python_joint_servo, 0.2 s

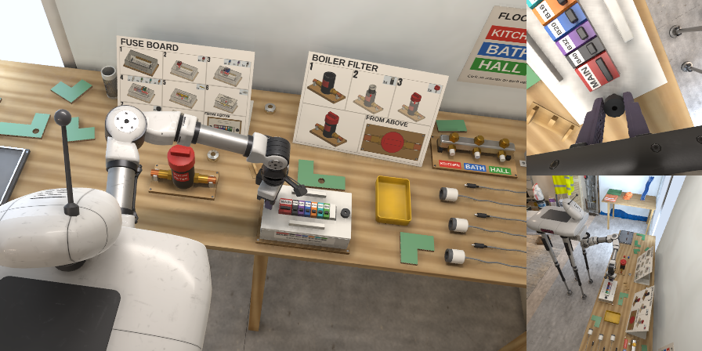R joints -15 106 101 107 77 75 -162, 632 -291 956, 0 0 -100, -96 28 -1, 25. Torso joints 686. Base. Camera -156 -299 2237, 56 3 -83, 12 -99 5
arm.servo_j([-0.268, 1.854, 1.755, 1.860, 1.349, 1.317, -2.827])
arm.gripper.move(0.025)
torso.move(0.686)
base.move(0.000, 0.000, 0.000)

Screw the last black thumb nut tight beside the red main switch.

arm.servo_j([-0.265, 1.843, 1.770, 1.861, 1.365, 1.306, -2.831])
arm.gripper.move(0.000)
